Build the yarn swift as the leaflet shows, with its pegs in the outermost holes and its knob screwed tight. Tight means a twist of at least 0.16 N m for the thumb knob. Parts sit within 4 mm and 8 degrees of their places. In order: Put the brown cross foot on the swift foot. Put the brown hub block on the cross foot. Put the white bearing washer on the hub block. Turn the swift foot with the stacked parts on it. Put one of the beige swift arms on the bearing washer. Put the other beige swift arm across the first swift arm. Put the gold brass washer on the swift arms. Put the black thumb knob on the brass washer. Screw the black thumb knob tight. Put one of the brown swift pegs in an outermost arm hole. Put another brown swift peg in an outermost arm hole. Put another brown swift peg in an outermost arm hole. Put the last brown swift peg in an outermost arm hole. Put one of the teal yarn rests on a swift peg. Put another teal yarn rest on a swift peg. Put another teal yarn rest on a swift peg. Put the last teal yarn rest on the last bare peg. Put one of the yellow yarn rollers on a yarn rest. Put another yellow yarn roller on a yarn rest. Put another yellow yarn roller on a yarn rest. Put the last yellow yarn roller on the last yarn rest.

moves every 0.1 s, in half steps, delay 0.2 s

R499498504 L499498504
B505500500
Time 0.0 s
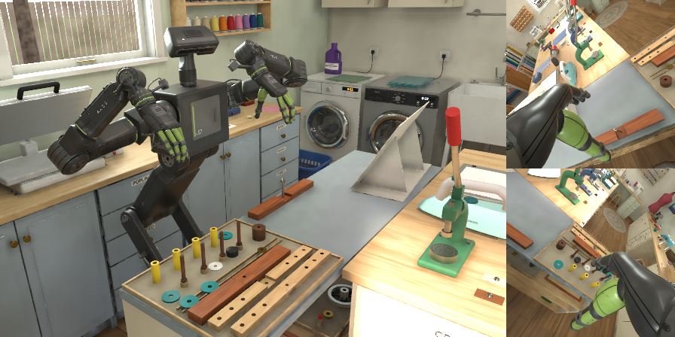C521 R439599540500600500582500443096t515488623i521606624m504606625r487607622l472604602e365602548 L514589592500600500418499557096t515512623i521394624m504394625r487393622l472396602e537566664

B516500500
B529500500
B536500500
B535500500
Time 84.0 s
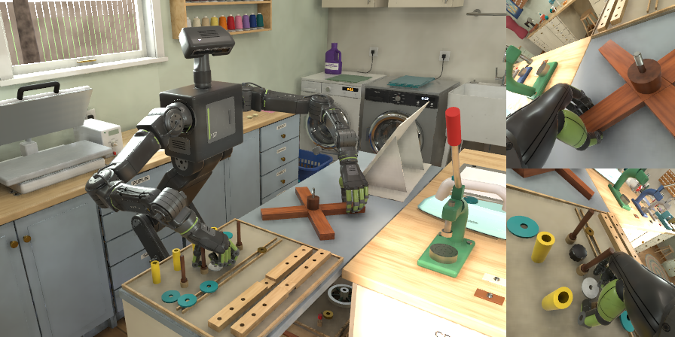C521 R472663493499600500600501507030t516516608i516579608m506544574r490540566l479539560e393624537 L574660574500600500489500599039t515481625i520428625m504427624r488428622l472430609e565600673

R498502502
R500496502
hold
hold
R499498504
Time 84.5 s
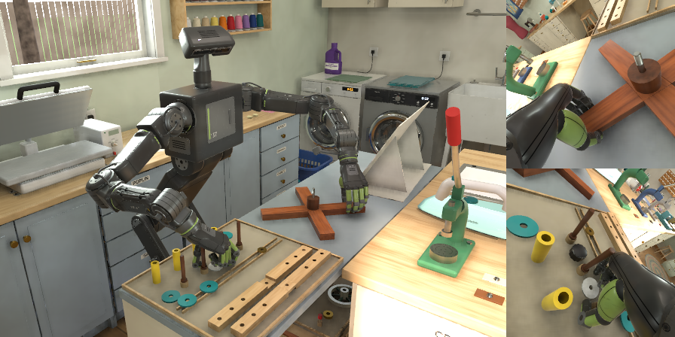C521 R473664493499600500600501507030t516516607i516579608m506544574r490540566l479539560e393624537 L574660574500600500489500599039t515481625i520428625m504427624r488428622l472430609e565600673

hold
Li500512498
Rt501504499i501495500
hold
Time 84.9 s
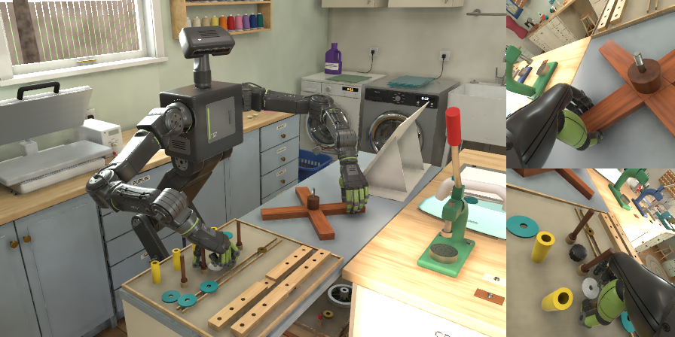C521 R473664493499600500600501507030t516516607i516579608m506544574r490540566l479539560e393624537 L574660574500600500489500599039t515481625i520428625m504427624r488428622l472430609e565600673

Ri501495500
R498498502t500504500i500495500
Ri500495500
Rt500503500i500495500
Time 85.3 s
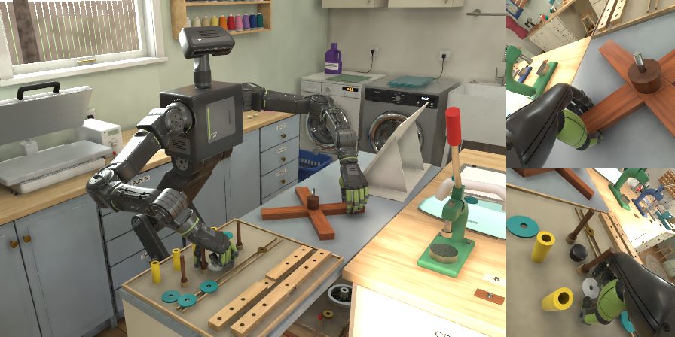C521 R473664494499600500600501507024t517519606i517573608m506544574r490540566l479539560e393624537 L574660574500600500489500599039t515481625i521428626m504427624r488428622l472430609e565600673

Ri501495500
Rt500498500i500499500
R500500502t500501499i500497499m500500498r500500498l500500498
Rt500503499m500500497r500500497l501500497
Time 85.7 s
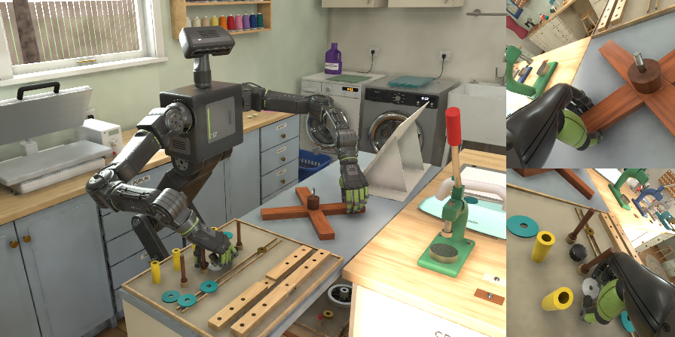C521 R473664493500600500600500507020t516521607i517569608m506544574r490540566l479539560e393624537 L574660574500600500489500599039t515481625i521428626m504427624r488428622l472430609e565600673

Rt501505499i501496499m500500497r500500497
Rm500500497r500500497l501500497
Rm500500497r500500497
R499500504m500500497r500500497l500500498
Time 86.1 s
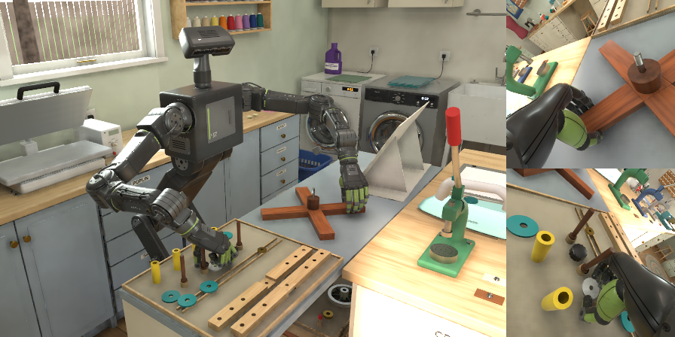C521 R473664493500600500600500507019t516522607i517569608m506544572r490540564l479539557e393624537 L574660574500600500489500599039t515481625i521428626m504427624r488428622l472430609e565600673

Rm500500497r500500497l500500498
hold
Rt500503498m500500497r500501498l500501498
hold
hold
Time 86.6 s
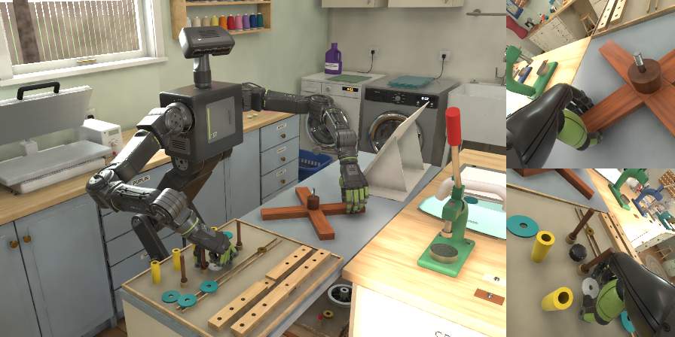C521 R473664493500600500600500507019t517522607i517569608m506544566r490540559l479540554e393624537 L574660574500600500489500599039t515481625i521428626m504427624r488428622l472430609e565600673

Rm500501499r500501499l500501499
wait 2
R498492502
R498484502
R498478502
R498478502
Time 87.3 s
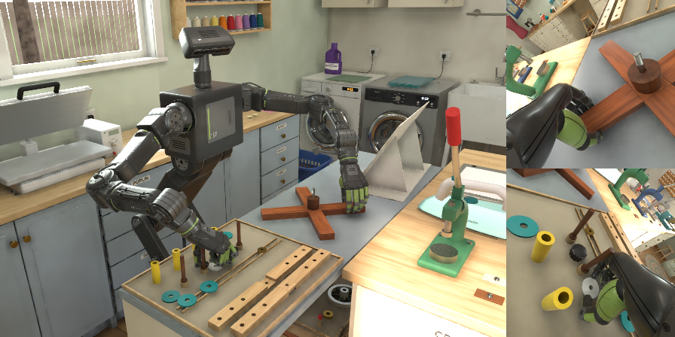C521 R472663493499600500600501507019t517522607i517569608m506545564r490542558l478541552e393624537 L574660574500600500489500599039t515481625i521428626m504427624r488428622l472430609e565600673

R500478502
R501478504
R499478504 Lt502481496m500501500
R498478502
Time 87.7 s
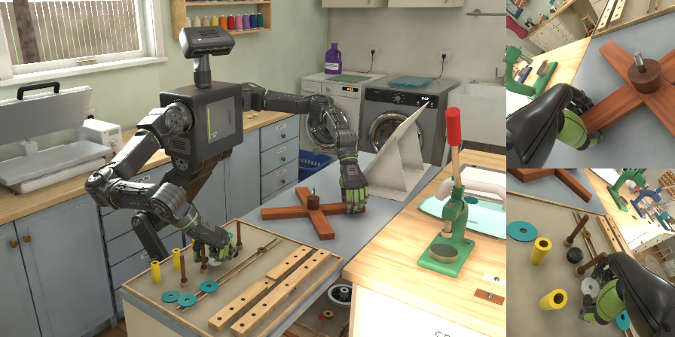C521 R472659493500600500600500507019t517523607i517569608m506545564r490542558l478541552e392622536 L574660574500600500489500599039t515481625i521428626m504427624r488428622l472430609e565600673

R500470502
R498462502
R498456502
R498452502
